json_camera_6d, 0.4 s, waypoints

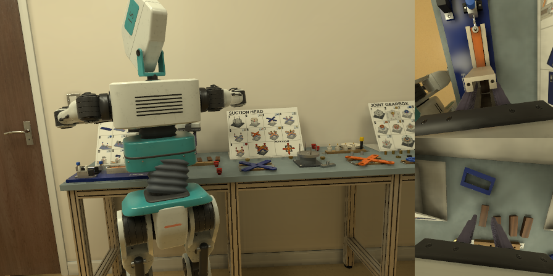R -96 77 1712, 5 98 18, 100 -4 -9, 42. L -352 130 1504, 5 98 18, 1 -18 98, 38. Base. Camera 434, -5 -98 -18
{"right": {"position": [-0.096, 0.077, 1.712], "rotation": [0.083, -0.186, 0.979, 0.995, -0.036, -0.091], "gripper": 0.042}, "left": {"position": [-0.352, 0.130, 1.504], "rotation": [-0.999, 0.049, 0.016, 0.007, -0.179, 0.984], "gripper": 0.038}, "base": [0.000, 0.000, 0.000]}

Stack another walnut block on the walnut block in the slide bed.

{"right": {"position": [-0.094, 0.111, 1.717], "rotation": [0.098, -0.185, 0.978, 0.994, -0.035, -0.106], "gripper": 0.042}, "left": {"position": [-0.357, 0.052, 1.490], "rotation": [-0.999, 0.046, 0.018, 0.010, -0.182, 0.983], "gripper": 0.038}, "base": [0.000, 0.000, 0.000]}
